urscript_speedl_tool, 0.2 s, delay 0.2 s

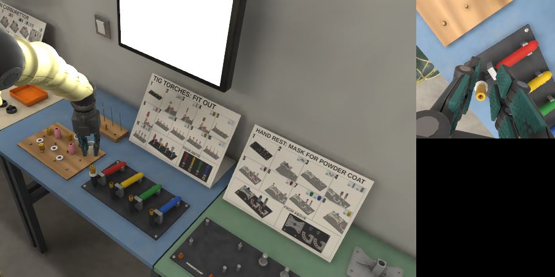R -321 869 929, 1 100 0, 99 -1 11, 24. Base. Camera 1026, 6 64 76, 100 -10 0

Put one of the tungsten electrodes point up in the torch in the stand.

speedl(in_tool([0.182, -0.036, 0.010, -0.02, 0.01, 0.70]), a=5)
rq_move(198)
set_base([0.000, 0.000, 0.00])
